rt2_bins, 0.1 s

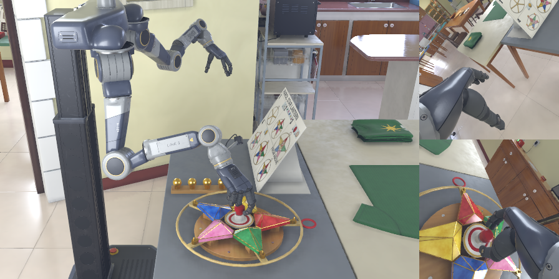R 463 -371 874, 0 -1 -100, 70 -71 1, 45, tips 14 16 124, 23 76 125, 6 77 124, -10 41 60, -22 40 54. L 419 631 999, 0 0 -100, -90 43 0, 96, tips 15 12 123, 21 -106 124, 4 -106 125, -13 -107 122, -28 -104 102. Base. Camera 352 -1539 1650, 1 90 -43, 100 -1 1

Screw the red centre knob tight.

0 128 128 128 128 128 165 131 128 128 128 128 128 128 128 128 129 128 128 130 128 127 129 128 128 128 128 128 128 0 128 128 128 128 128 128 128 128 128 128 128 128 128 128 128 128 128 128
